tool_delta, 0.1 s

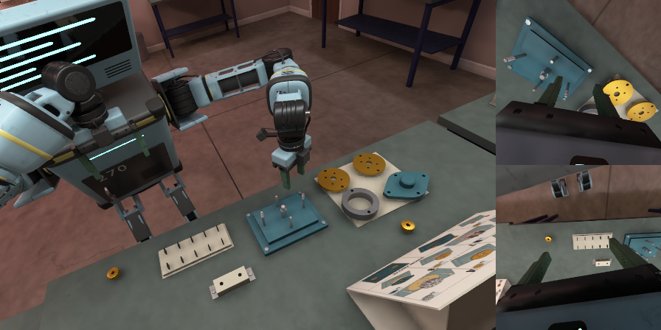R -372 378 484, 0 100 0, 84 0 54, 110. L 40 559 542, 0 100 0, 68 0 73, 58. Base. Camera 676, -11 67 74, 99 16 0

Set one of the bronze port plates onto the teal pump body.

L492521500500500483508
